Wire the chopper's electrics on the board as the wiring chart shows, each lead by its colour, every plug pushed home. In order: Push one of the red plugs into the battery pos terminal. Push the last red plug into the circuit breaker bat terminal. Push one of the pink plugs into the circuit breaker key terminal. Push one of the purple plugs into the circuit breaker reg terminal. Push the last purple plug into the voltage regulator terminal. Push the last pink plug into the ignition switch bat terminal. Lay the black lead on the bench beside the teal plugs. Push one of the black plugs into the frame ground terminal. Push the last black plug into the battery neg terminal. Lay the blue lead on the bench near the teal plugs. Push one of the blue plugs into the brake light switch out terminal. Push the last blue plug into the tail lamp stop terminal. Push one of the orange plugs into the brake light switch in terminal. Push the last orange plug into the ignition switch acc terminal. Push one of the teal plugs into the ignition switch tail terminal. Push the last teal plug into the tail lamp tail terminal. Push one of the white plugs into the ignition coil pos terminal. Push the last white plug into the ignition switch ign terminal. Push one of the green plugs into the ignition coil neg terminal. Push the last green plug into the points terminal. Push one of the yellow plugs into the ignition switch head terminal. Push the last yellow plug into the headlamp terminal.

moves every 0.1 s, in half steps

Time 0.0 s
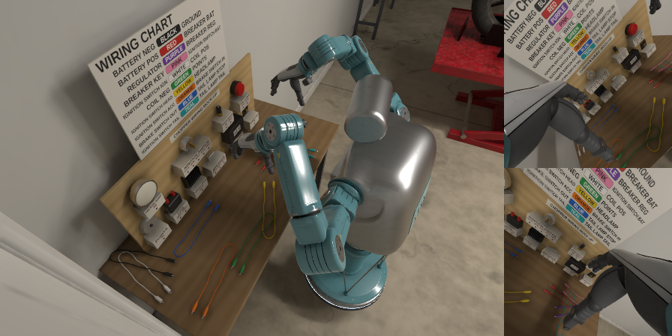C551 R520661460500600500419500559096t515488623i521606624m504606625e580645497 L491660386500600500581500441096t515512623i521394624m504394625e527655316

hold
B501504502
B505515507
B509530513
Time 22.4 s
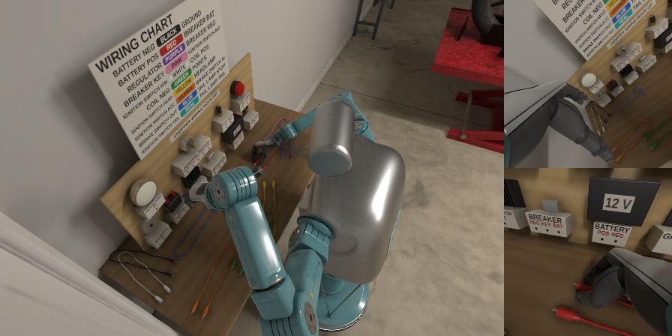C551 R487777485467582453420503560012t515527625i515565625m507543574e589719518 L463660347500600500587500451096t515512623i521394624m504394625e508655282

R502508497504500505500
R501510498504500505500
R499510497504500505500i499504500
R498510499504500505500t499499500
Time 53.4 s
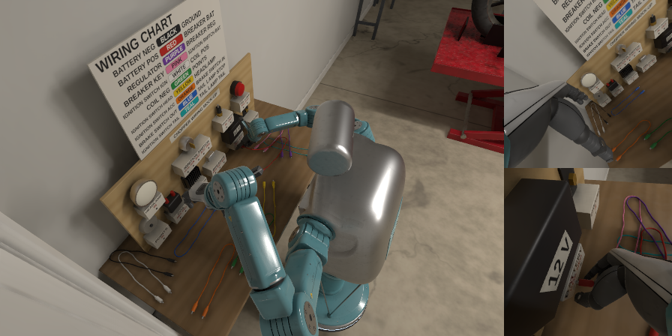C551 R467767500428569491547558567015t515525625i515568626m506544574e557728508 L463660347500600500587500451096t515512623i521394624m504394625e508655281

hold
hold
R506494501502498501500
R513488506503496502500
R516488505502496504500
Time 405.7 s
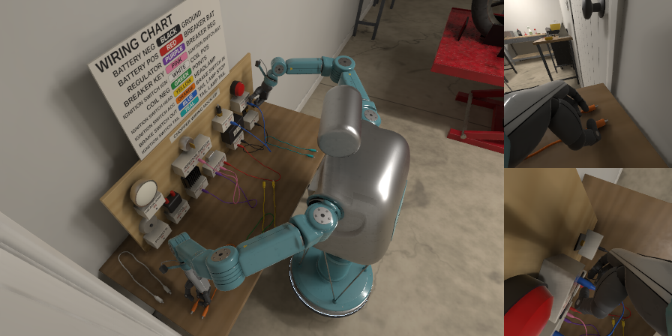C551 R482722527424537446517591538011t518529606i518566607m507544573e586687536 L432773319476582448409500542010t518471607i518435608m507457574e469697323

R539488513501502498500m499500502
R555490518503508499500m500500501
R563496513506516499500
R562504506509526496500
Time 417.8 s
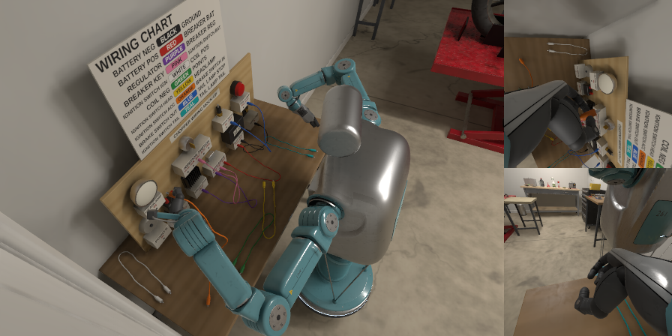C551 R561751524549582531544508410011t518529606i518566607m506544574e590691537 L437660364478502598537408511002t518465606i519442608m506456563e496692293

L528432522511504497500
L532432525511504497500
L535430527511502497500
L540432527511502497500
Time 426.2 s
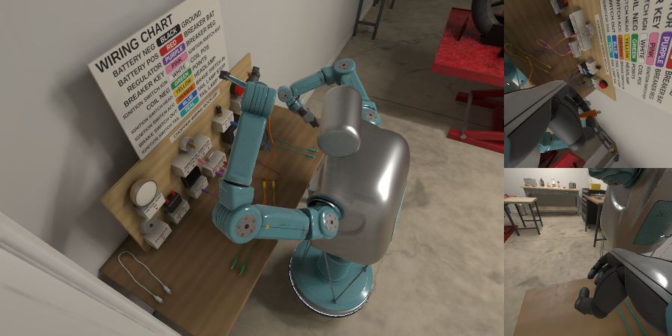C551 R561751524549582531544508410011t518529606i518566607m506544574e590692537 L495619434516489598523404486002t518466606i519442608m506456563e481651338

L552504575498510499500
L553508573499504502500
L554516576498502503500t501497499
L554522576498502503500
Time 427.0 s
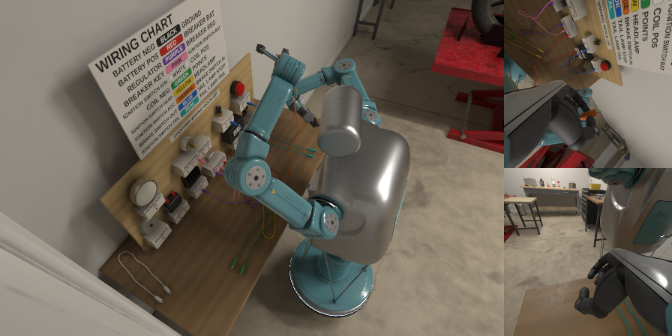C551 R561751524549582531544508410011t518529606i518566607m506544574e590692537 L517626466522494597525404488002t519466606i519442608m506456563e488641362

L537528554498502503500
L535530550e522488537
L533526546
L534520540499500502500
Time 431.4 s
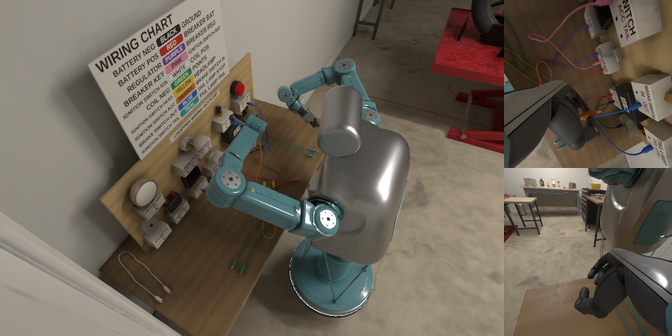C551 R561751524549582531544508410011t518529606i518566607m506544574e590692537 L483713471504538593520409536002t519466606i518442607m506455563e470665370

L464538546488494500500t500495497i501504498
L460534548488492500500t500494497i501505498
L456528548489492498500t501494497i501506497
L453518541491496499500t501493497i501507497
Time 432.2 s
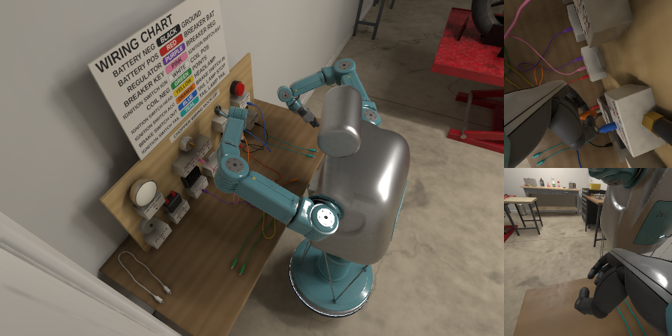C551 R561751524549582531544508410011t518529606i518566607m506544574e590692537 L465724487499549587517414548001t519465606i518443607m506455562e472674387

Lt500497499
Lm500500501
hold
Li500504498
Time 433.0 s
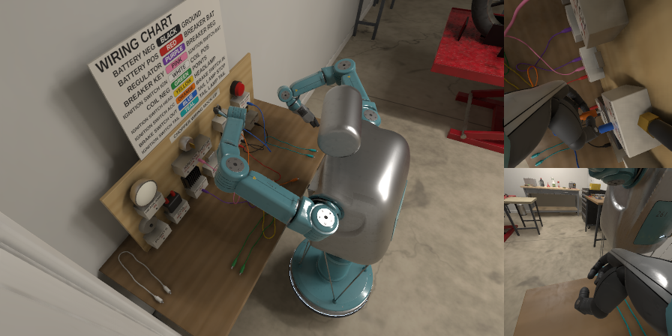C551 R561751524549582531543508410011t518529606i518566607m506544574e590692537 L465723488499548587517414548002t519465606i518442608m506455563e472674387

hold
hold
L498502503501498498500
L495502504
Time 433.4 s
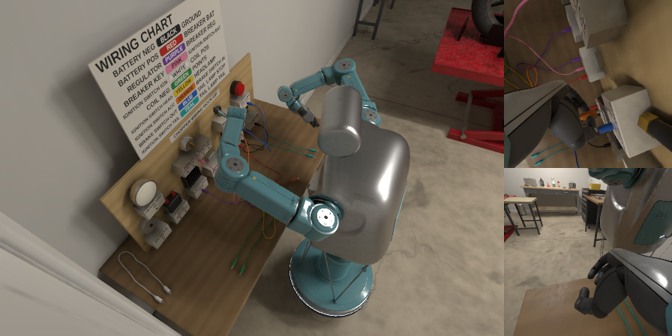C551 R561751524549582531543508410011t518529606i518566607m506544574e590692537 L464724488499548588516414548002t519465606i518442608m506455563e472674388

L495502504498496499500t501496498
L493502503498496499500i501504498
L492502505
L491502506499498497500
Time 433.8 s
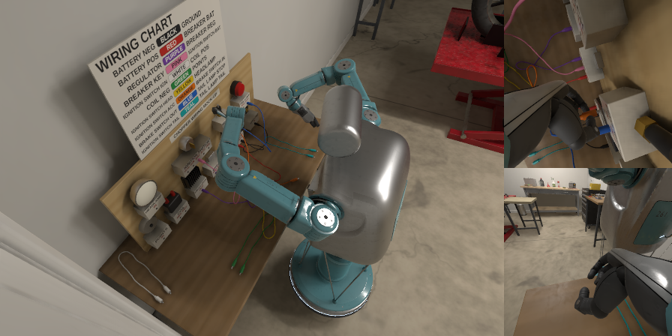C551 R561751524549582531544508410011t518529606i518566607m506544574e590692537 L463724489497549587514414549002t519465606i519442608m506455563e473675389

L492500505
L492500505500498500500
L492500505
L492500505t500495499i501505498m500500499
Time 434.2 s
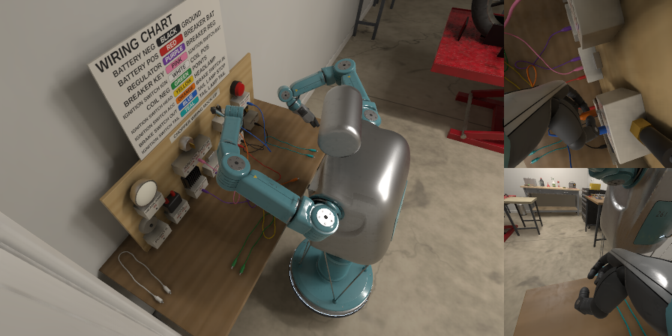C551 R561751523549582531543508410011t518529606i518566607m506544574e590692537 L462724490497549587513414549002t519465606i519442607m506455563e473676390

L491500504t501494498i501506497
Lt500496499i500504498
Lt501495498i500505498
Lt502494497i501505497
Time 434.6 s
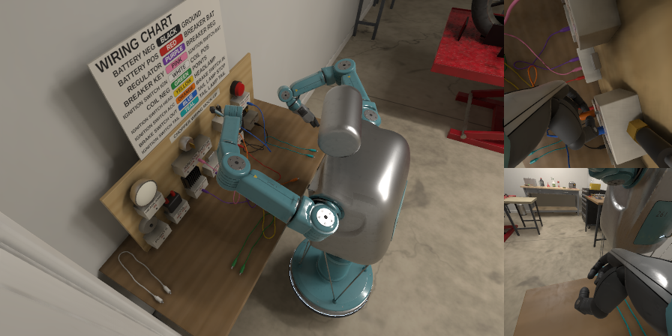C551 R561751524549582531543508410011t518529606i518566607m506544574e590692537 L461724490496549587513414549001t518465606i519443607m506455562e473676390

Lt502491496i501508496m500500501
L496500502t503485492i503513492
L492502505t504480488i504517489
L490502505
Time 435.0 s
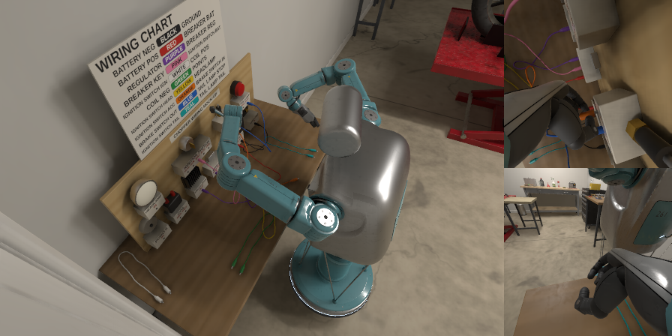C551 R561751524549582531543508410011t518529606i518566607m506544574e590692537 L461724491496549587513414549000t518464606i519444607m506455563e473676391

L488500504t504480488i504517489
L485500505
L484500507
L482500506
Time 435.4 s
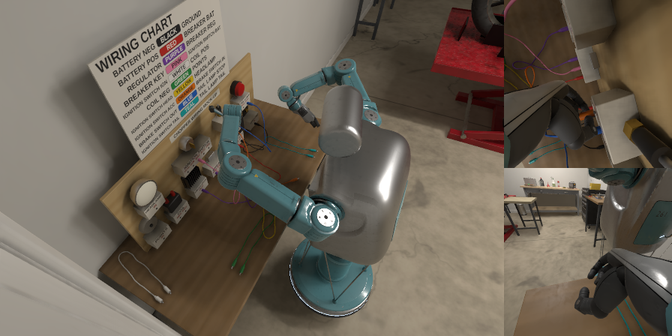C551 R561751523549582531543509410011t518529606i518566607m506544574e590692537 L460724491497549587513414549000t517463605i519444607m506455563e474677392

L480500506
L480500506
Lt504481488m500500499
hold
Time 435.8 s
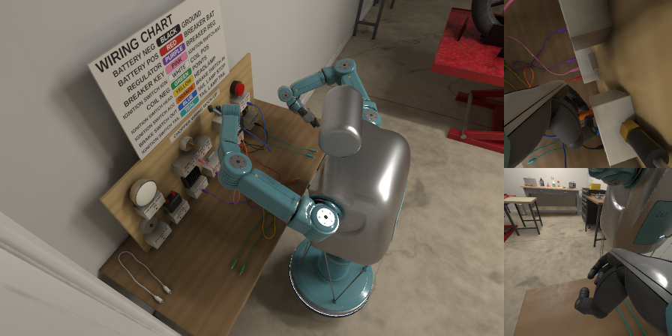C551 R561751523549582531543509410011t518529606i518566607m506544574e590692537 L459724492497549587513414549000t516463605i519444607m506455563e474677392

hold
L493500500
L497500498t504484491i503516491
L499500497t504486492i503514492
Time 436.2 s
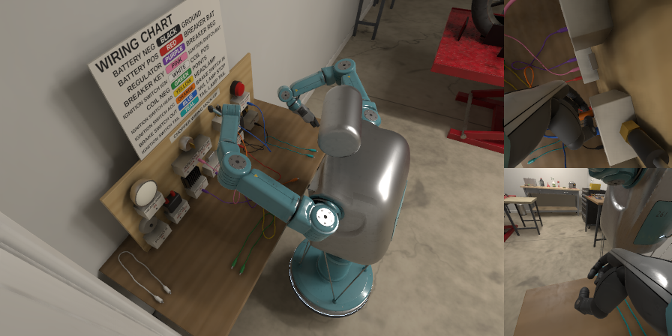C551 R561751524549582531543508410011t518529606i518566607m506544574e590692537 L459724491496549587513414549000t515463605i519444607m506455562e474677392

L502500497t504488493i503512493
L502500497t503489493
Lt503490495i502509495
Lt502492496i501507496
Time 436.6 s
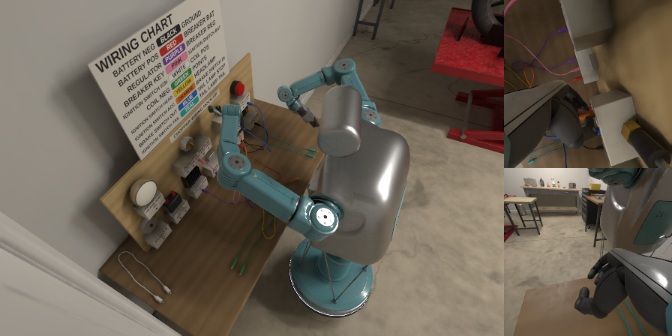C551 R561751524549582531544508410011t518529606i518566607m506544574e590692537 L459724491496549587513414549000t516464606i519444607m506455562e473677392

Lt502491495i501508495
Lt502495497i501504498
Li501505498
L504500498t501496498i501504498
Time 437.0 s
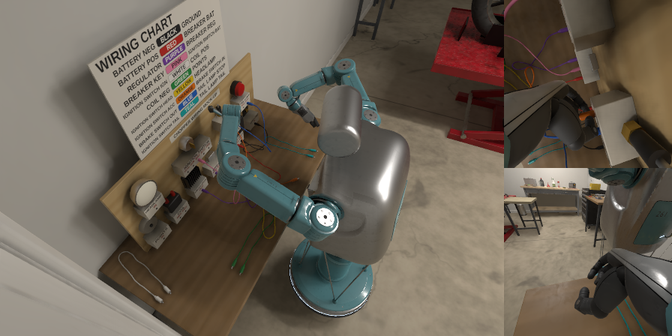C551 R561751524549582531543508410011t518529606i518566607m506544574e590692537 L459724491496549587513414549000t517465606i519444608m506455562e473677391

hold
L504500500t501495498
Lt501493497i501505497
Lt501492496i501506496
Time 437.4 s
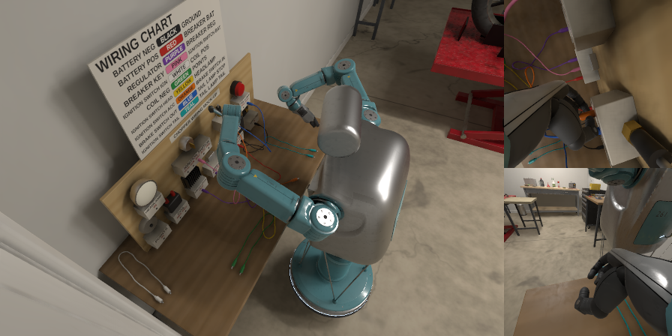C551 R561751524549582531544508410011t518529606i518566607m506544574e590692537 L459724491496549587513414549000t517464606i519444607m506455562e473677391

Lt501491496i501507496
Lt501491495i501508495
Lt501493497i501506497
Lt500498499i500502499
Lt500501500i500499500
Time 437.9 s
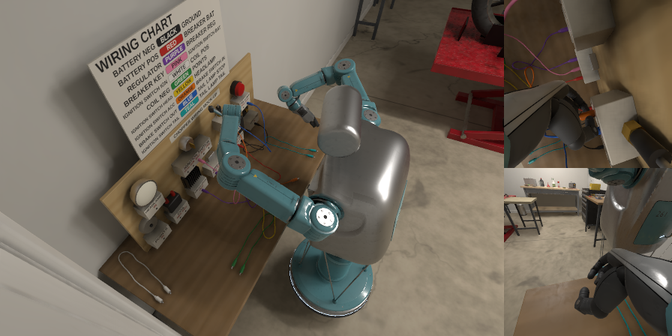C551 R561751524549582531544508410011t518529606i518566607m506544574e590692537 L459724491496549587513414549000t517464606i519444607m506455562e473677391

Lt500501500i500499500
Lt500502500i500498500
Lt500503500i500498500
Lt500505500i500494499m500501502
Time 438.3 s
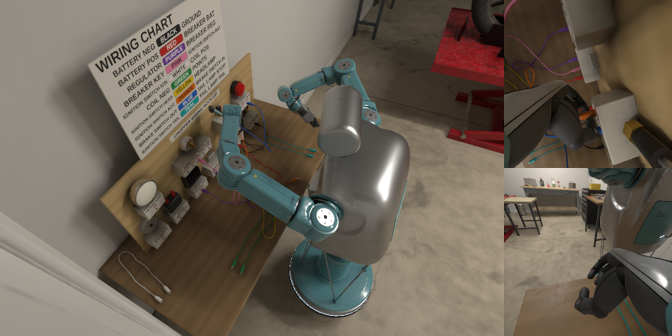C551 R561751524549582531543508410011t518529606i518566607m506544574e590692537 L460724491496549587513414549005t517467606i518441608m506455562e473676391

L500500500i499494500m500501506
Lt500502500
Lm500500506
L499498497m500500506
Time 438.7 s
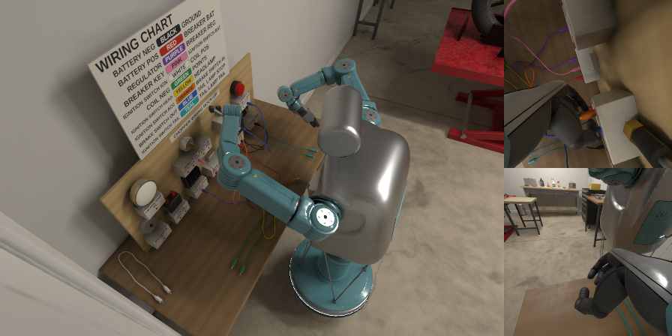C551 R561751524549582531544508410011t518529606i518566607m506544574e590692537 L460724491496549587513414549010t517471606i518436608m506456569e473676391

L504492486
L508486472
L511478452499502502500m500500502
L514474436495504504500
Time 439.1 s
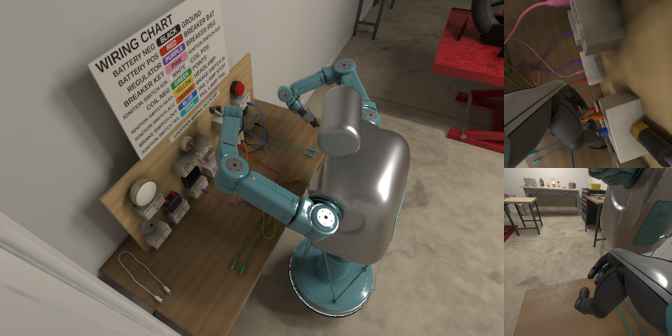C551 R561751524549582531543508410011t518529606i518566607m506544574e590692537 L461721485496549587514414549011t518471606i518435608m506456573e471674385

L509472421491506506500e490462433
L503474412489510507500
L499476407488512509500
L498482409486512508500
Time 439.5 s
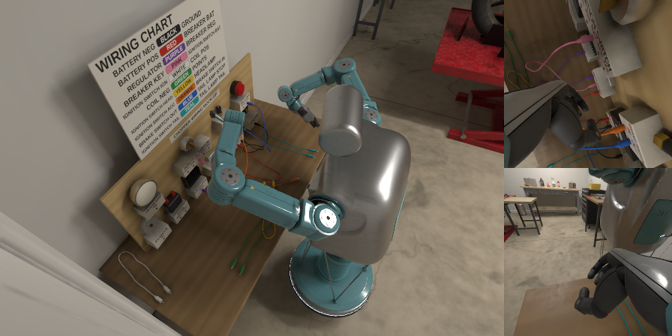C551 R561751524549582531543508410011t518529606i518566607m506544574e590691537 L463716467499555584522418554010t518471606i518435608m506456574e469667370

L495484410486510508500
L491486409488510509500
L485488411486512510500
L480490415485512509500e508492434
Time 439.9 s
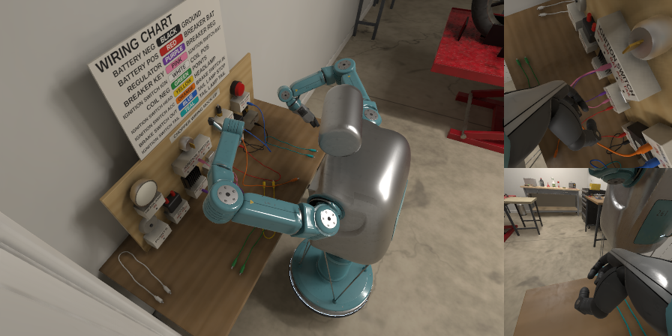C551 R561751524549582531543508410011t518529606i518566607m506544574e590691537 L461713448501562579532425559010t518471606i518435608m506456574e469665354

L478494418484510507500
L475500419485510505500
L469506417486510503500
L462514417485508502500
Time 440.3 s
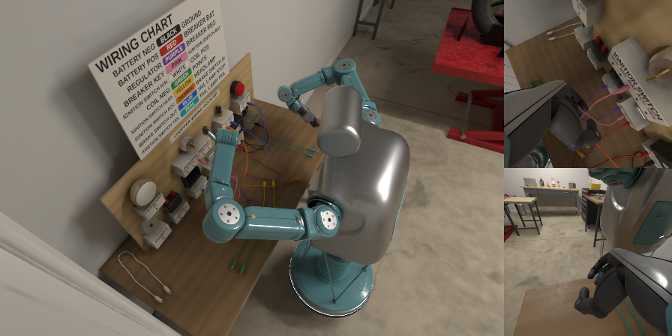C551 R561751524549582531543508410011t518529606i518566607m506544574e590692537 L456713430504570572539433563010t518471606i518435608m506456574e470666340

L461522419484508499500e507518448
L461528422484508499500
L462530425486508500500
L458534427487506499500
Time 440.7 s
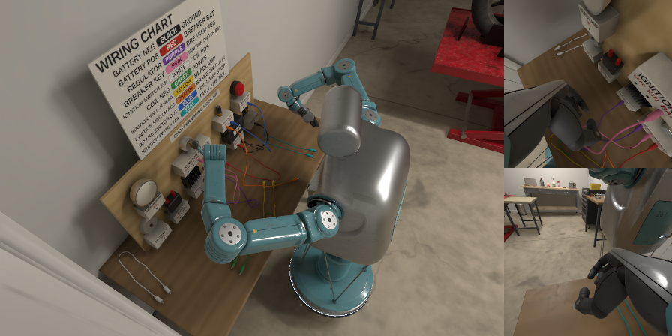C551 R561751524549582531543508410011t518529606i518566607m506544574e590692537 L448718413508577563543440567010t518471606i518435608m506456574e472671329

L459538430487506499500
L462542429486506500500
L463542430486506500500e509522466
L463542430487506499500
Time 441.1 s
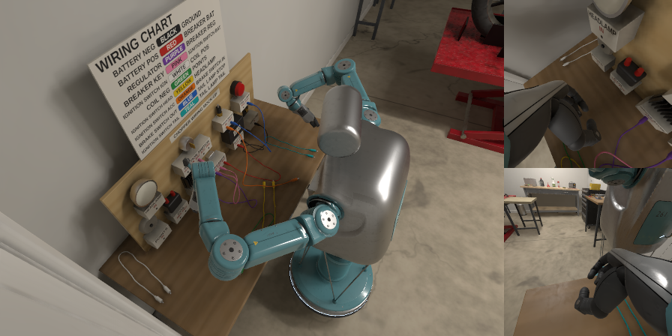C551 R561751524549582531543508410011t518529606i518566607m506544574e590691537 L439727397511583555546447571010t518471606i518435608m506456574e473677321

L463542430487506499500
L462546429486506500500
L462544429487508502500
L462544429487508502500e509520478
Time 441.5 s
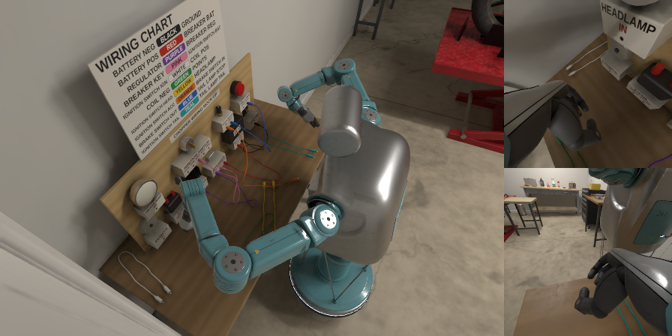C551 R561751524549582531543508410011t518529606i518566607m506544574e590691537 L432737382514587546550453573010t518471606i518435608m506456574e475683315

L459544430486506500500
L455542432485506502500
L454542434482504503500
L457542433480504506500
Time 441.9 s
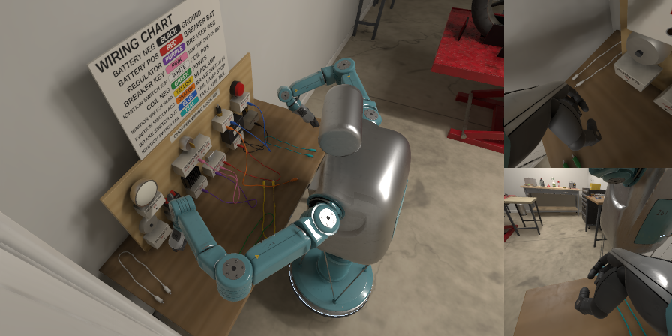C551 R561751524549582531544508410011t518529606i518566607m506544574e590691537 L422746366516592535553462576010t518471606i518435608m506456574e476686313

L459544434479504508500
L460546435479502508500
L462548436479502508500
L464550437478504510500
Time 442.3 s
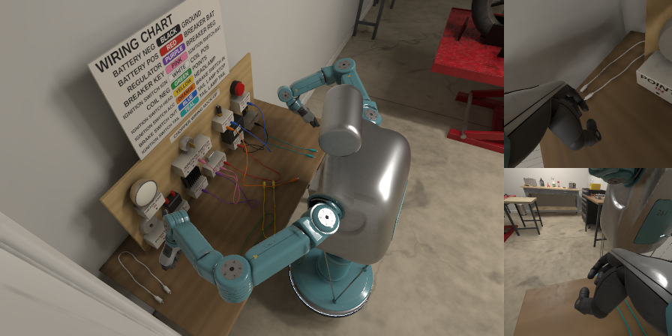C551 R561751524549582531544508410011t518529606i518566607m506544574e590691537 L415755354512597522556475579010t518471606i518435608m506456574e476689313

L461552438478504510500
L458552439479502508500e488528511
L462548441480502506500
L467542447482502506500
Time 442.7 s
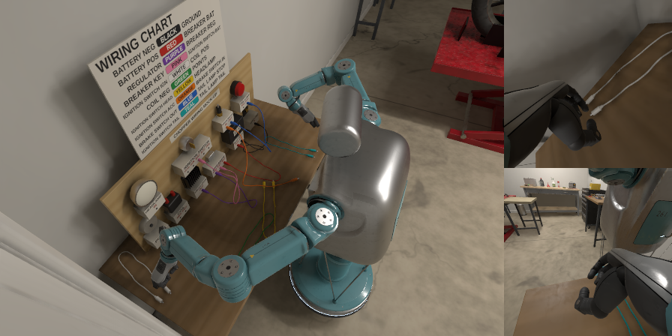C551 R561751524549582531543508410011t518529606i518566607m506544574e590692537 L406766340508599507559490580010t518471606i518435608m506456574e474694315

L476530459487502506500
L485522472490502505500
L491512488
L496506495
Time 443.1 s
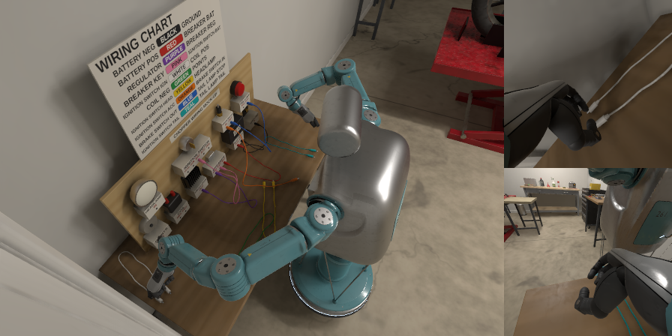C551 R561751524549582531543508410011t518529606i518566607m506544574e590692537 L401772331505600497561500580010t518471606i518435608m506456574e473696317

hold
hold
R497508486
R495516471499500502500
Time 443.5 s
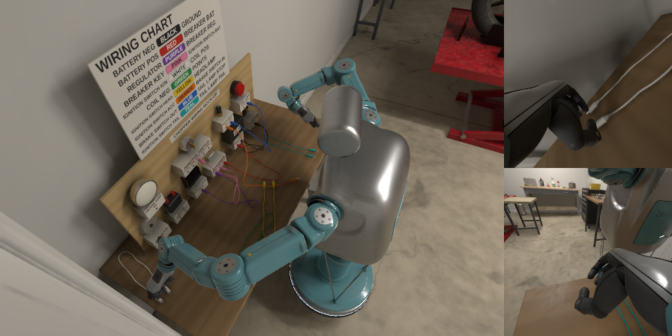C551 R561752523549582531543508410011t518529606i518566607m506544574e590692537 L401772331504600497561500580010t518471606i518435608m506456574e472696317

R491524454498502503500
R491528443498504503500
R488532432496504502500
R484534424496504502500
